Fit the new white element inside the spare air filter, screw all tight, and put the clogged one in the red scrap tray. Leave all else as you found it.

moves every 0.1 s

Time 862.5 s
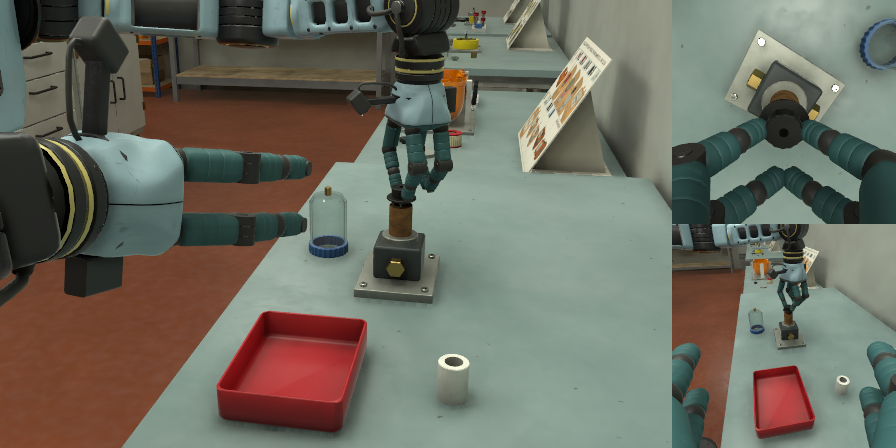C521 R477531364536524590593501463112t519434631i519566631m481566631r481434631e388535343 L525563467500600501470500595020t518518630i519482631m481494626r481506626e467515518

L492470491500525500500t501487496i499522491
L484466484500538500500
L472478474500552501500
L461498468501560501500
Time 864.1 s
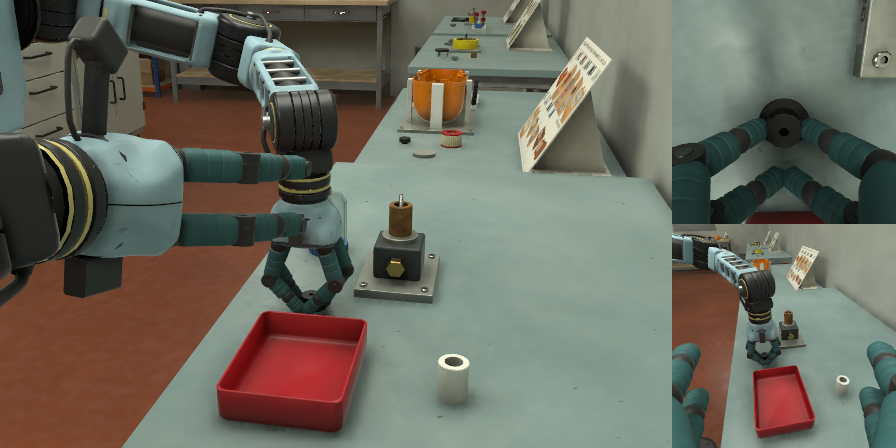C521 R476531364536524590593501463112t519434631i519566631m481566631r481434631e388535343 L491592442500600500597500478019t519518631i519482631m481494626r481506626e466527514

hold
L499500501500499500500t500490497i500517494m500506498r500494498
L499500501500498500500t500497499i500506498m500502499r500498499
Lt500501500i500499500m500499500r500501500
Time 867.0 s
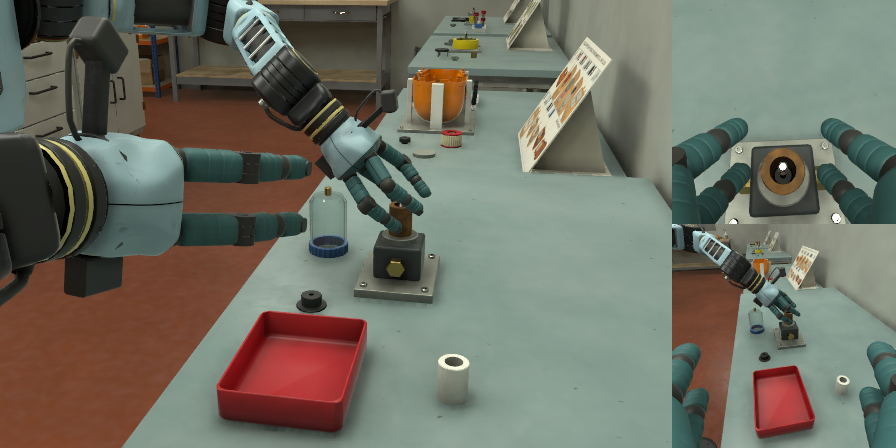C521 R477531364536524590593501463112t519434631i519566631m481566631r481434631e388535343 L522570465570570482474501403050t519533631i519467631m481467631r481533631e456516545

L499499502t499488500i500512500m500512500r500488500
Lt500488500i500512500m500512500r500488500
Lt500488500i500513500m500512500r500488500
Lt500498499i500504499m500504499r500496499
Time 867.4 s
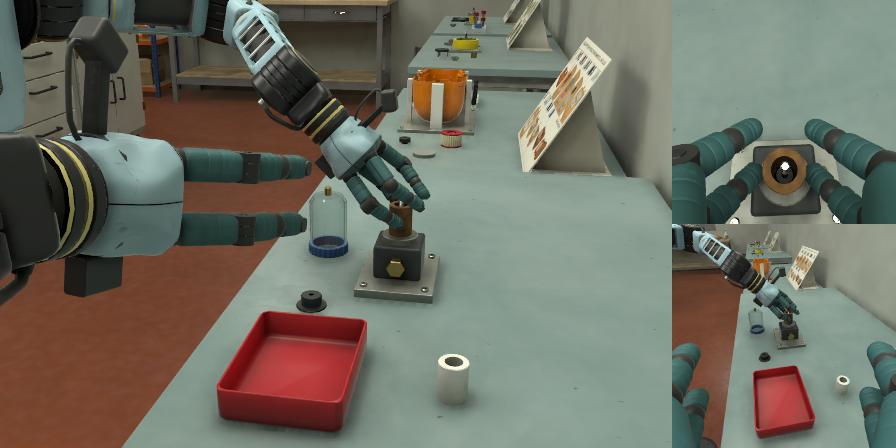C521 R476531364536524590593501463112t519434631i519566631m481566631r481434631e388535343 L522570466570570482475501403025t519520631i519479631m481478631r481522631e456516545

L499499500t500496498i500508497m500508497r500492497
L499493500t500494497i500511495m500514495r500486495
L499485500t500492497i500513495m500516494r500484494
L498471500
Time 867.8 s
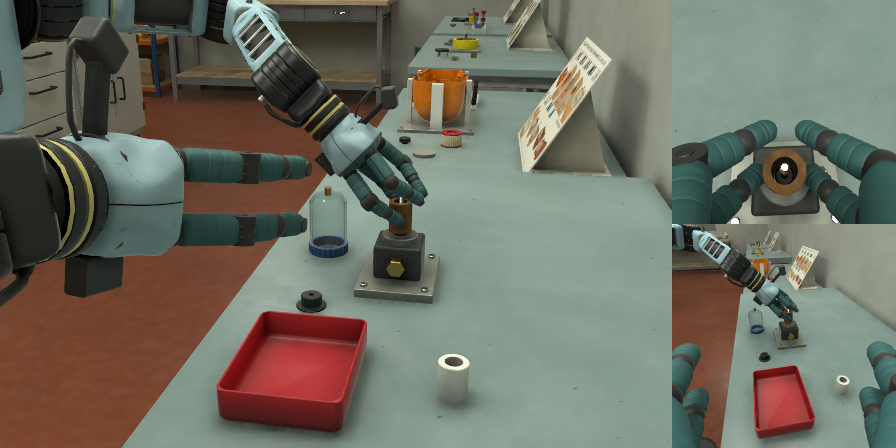C521 R477531364536524590593501463112t519434631i519566631m481566631r481434631e388535343 L522569466570570482475501403012t518515629i519487628m481480631r481521631e456515545

L498459499500501500500i500505499
L495450492500504501500t500499500i500501500
L491448482501507502500e506482494
L483456465501511503500e511483484
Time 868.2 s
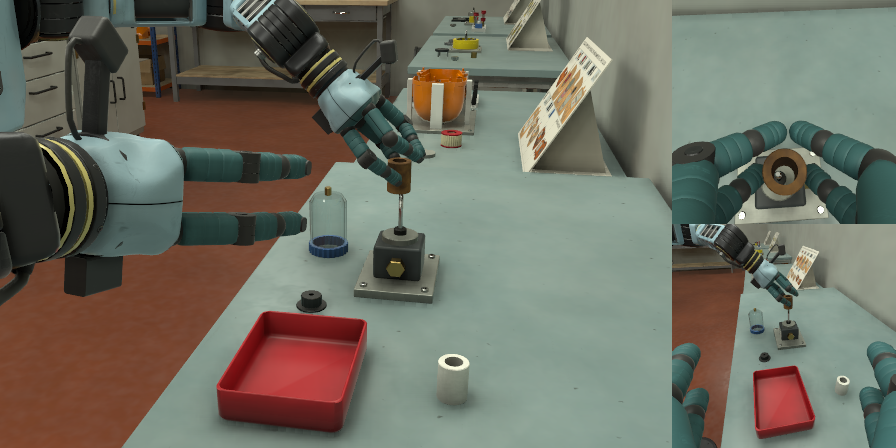C521 R476531364536524590593501463112t519434631i519566631m481566631r481434631e388535343 L522555464569570481472500404001t518511627i519494626m481480630r481521631e456511546

L477468451501514503500e516487474
L471487440501516502500e519492467
L468501435501517502500
L467513434500517501500
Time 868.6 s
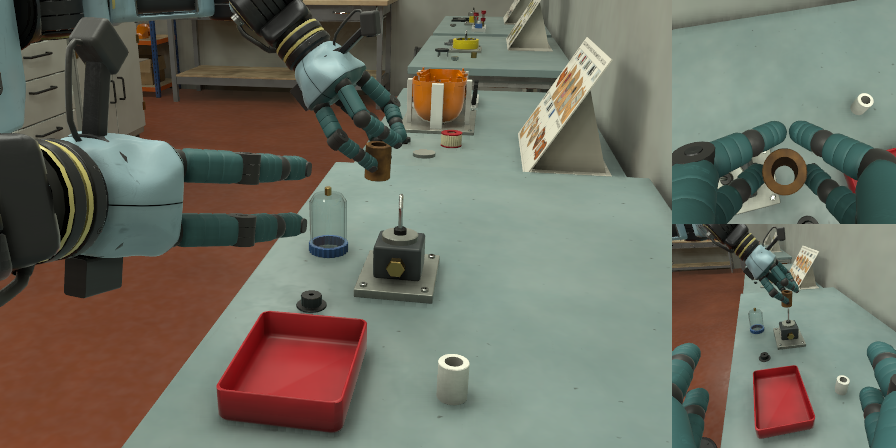C521 R477531364536524590593501463112t519434631i519566631m481566631r481434631e388535343 L512546444562573470455501411001t518511628i519494626m481480630r481521631e462507536

L468521435499517501500
L468528437499517500500
L469533439498517500500
L471538444498517499500
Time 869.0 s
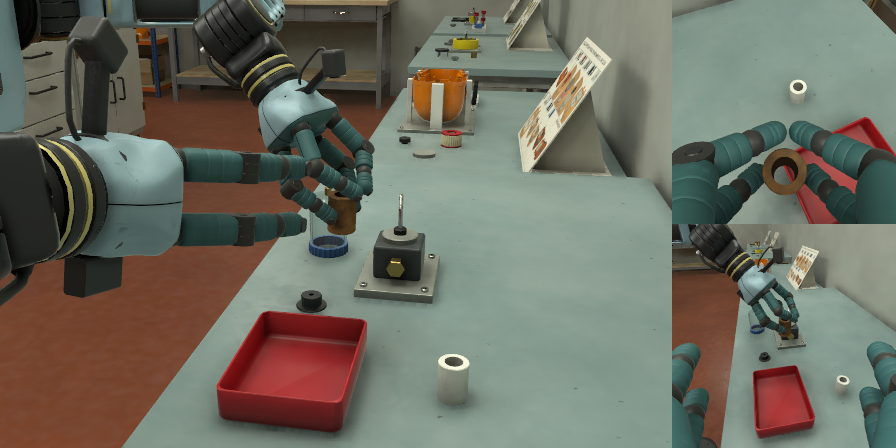C521 R476531364536524590593501463112t519434631i519566631m481566631r481434631e388535343 L503553424555573459440501420001t518511628i519494626m481480630r481521631e467511521

L473542449497517499500
L478542459497516498500
L483540470497514498500e500518479
L489532483498510498500e499513489
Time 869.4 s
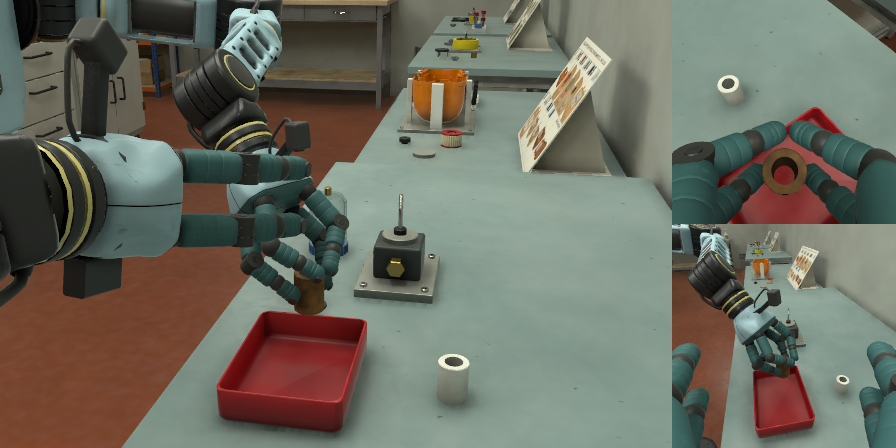C521 R476531364536524590593501463112t519434631i519566631m481566631r481434631e388535343 L493569405546571447424500435001t518511628i519494626m481480630r481521631e468518510

L493523493498507499500e499510494
L497513499e499507498
Le499505500
hold
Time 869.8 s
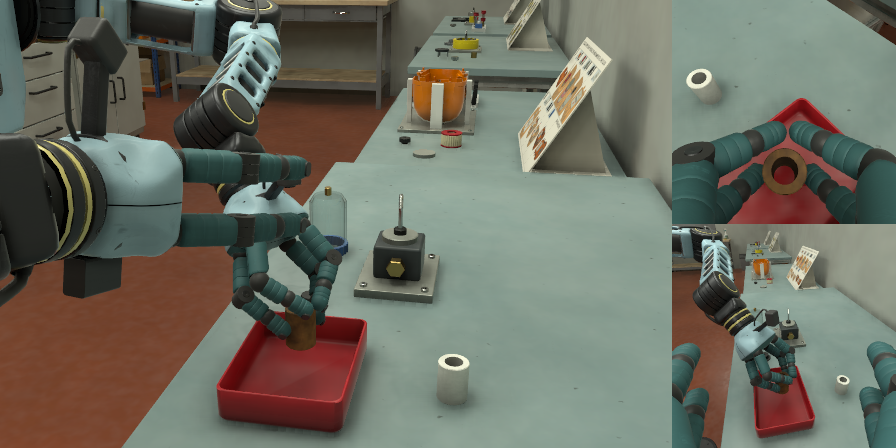C521 R476531364536524590593501463112t519434631i519566631m481566631r481434631e388535343 L492575403543570443421500439001t518511628i519494626m481480630r481521631e468521509

hold
hold
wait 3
L500499502
hold
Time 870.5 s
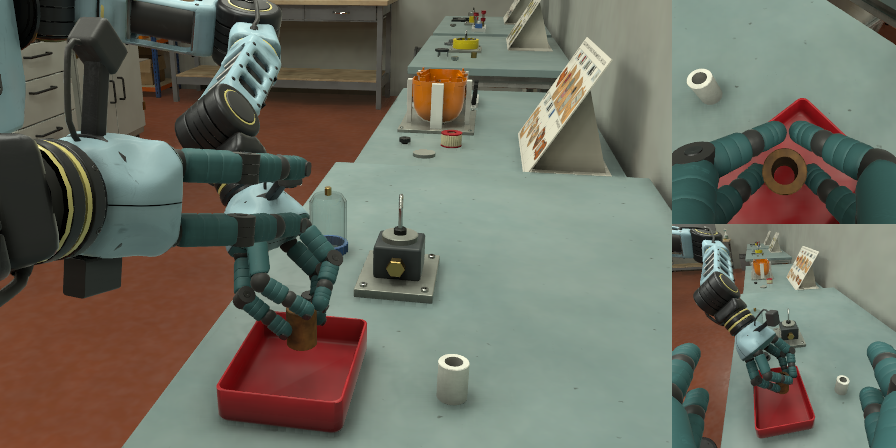C521 R476531364536524590593501463112t519434631i519566631m481566631r481434631e388535343 L492575403543570443421500439001t518511628i519494626m481480630r481521631e468521509

hold
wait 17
L499506501
L500514501
L499523501
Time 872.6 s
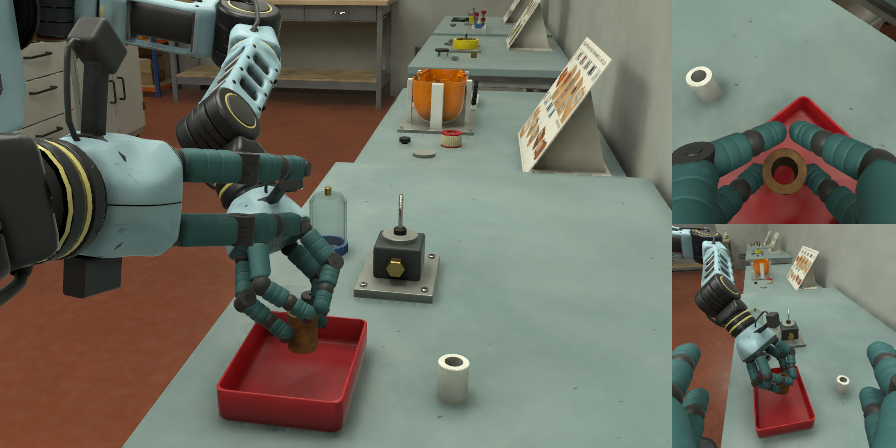C521 R476531364536524590593501463112t519434631i519566631m481566631r481434631e388535343 L492576403543570443421500439001t518511628i519494626m481480630r481521631e467522509

L499527501
L499523501
L499515501
hold
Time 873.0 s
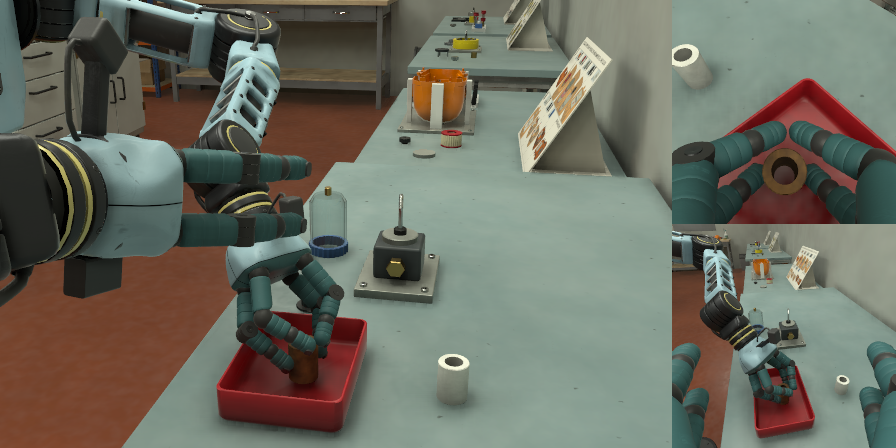C521 R476531364536524590593501463112t519434631i519566631m481566631r481434631e388535343 L492585403543570443420499439001t518511628i519494626m481480630r481521631e467526508

hold
hold
hold
L500500501
hold
L499500501
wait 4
L499499501500499500500r500485495
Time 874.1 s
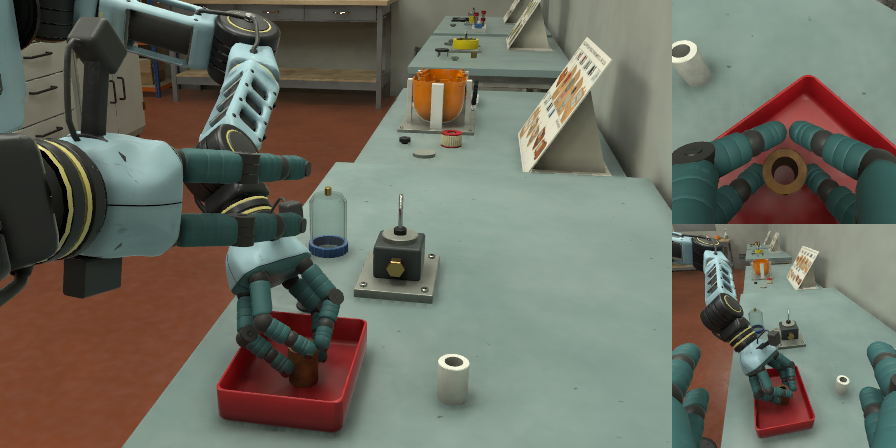C521 R476531364536524590593501463112t519434631i519566631m481566631r481434631e388535343 L492586403543570443421500439001t518511628i519494626m481480630r481521631e466526508

Lt500504501i500496501m500510496r500489496
Lt500513503i500485504m500499500r500501500
L500499501t500521504i500474505m500488501r500512501
L500494501t500520503i500475504m500485501r500514501
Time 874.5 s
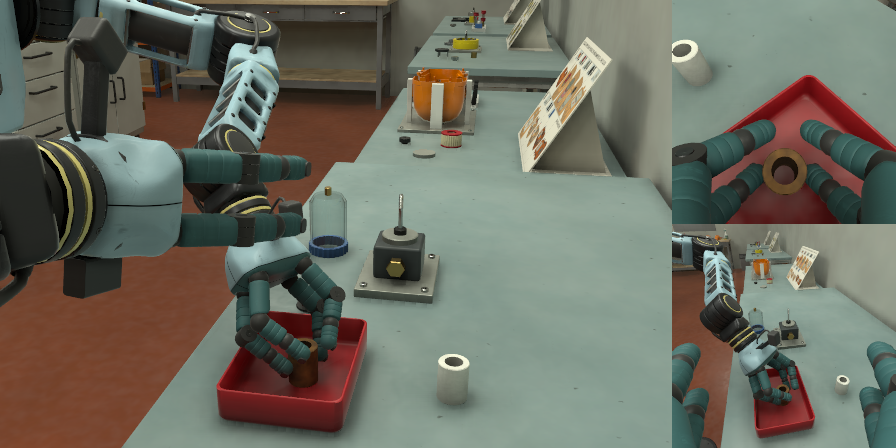C521 R476531364536524590593501463112t519434631i519566631m481566631r481434631e388535343 L492586403544570443421500439024t518522630i519482630m481478631r481523631e466527508

L500486501m500485500r500514500
L502471501500499500500t500506500m500492500r500507500
L507459501500498500500m500497500
L519456502501496500500
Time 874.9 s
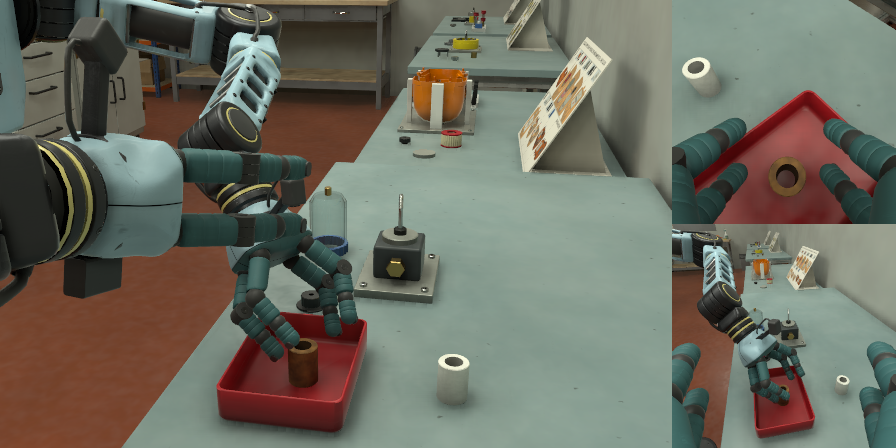C521 R476531364536524590593501463112t519434631i519566631m481566631r481434631e388535343 L493578403544570444422499438053t518535632i519466631m481465631r481535631e467523509

L534462502501495500500
L550479502501493500500
L559497501500493500500e501495484
L559515500500493500500e500503476
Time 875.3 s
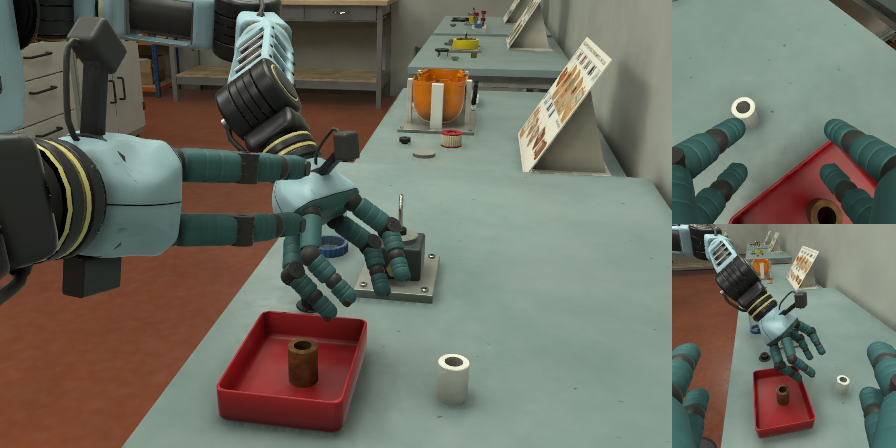C521 R476531364536524590593501463112t519434631i519566631m481566631r481434631e388535343 L508569403547571448426500432054t518536632i519465631m481465631r481535631e468518506

L552523498500494500500
L537524498500495500500
L523518497500496499500
L510510499
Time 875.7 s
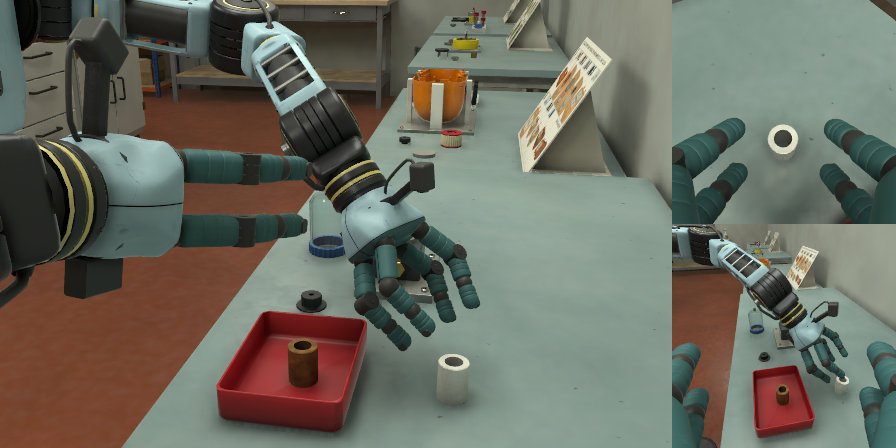C521 R477531364536524590593501463112t519434631i519566631m481566631r481434631e388535343 L523577402550572451431500428054t518535632i519465631m481465631r481535631e467520499

L503504500
hold
hold
L499500501
hold
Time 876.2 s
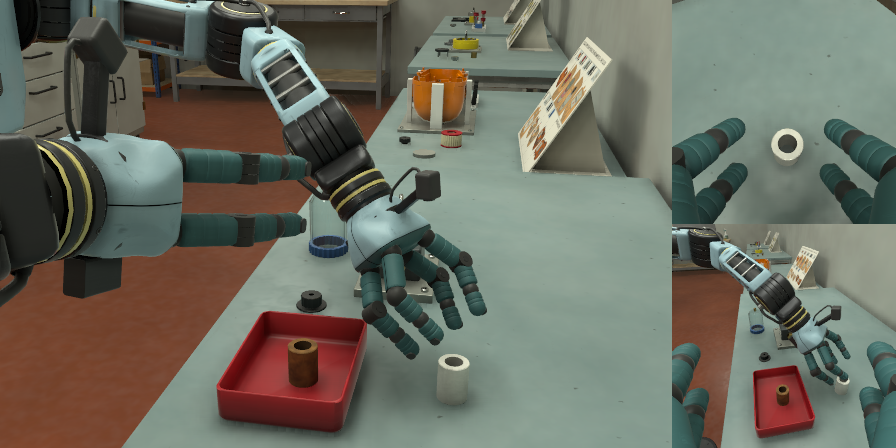C521 R476531364536524590593501463112t519434631i519566631m481566631r481434631e388535343 L525578402551571452431500427054t518535632i519465631m481465631r481535631e467521498

hold
L498500501
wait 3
L501504498
L504509495
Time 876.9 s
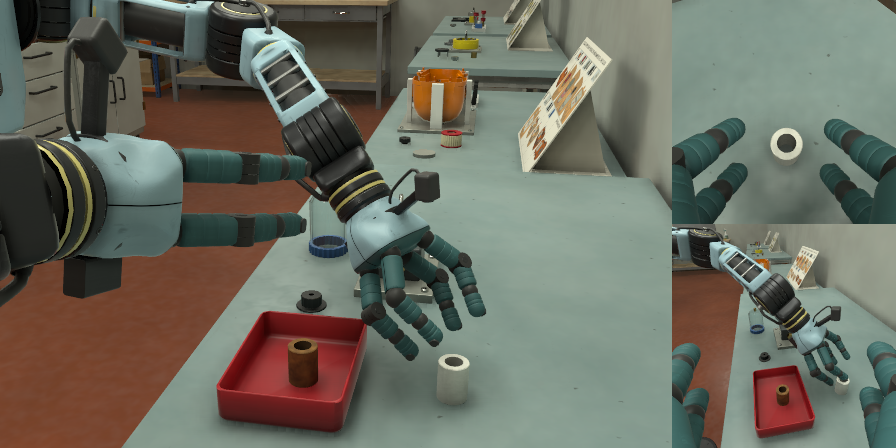C521 R476531364536524590593501463112t519434631i519566631m481566631r481434631e388535343 L525578402551571452431500427054t518535632i519465631m481465631r481535631e467521497

L508516491
L510520489
L509518490500500500500
L507513493
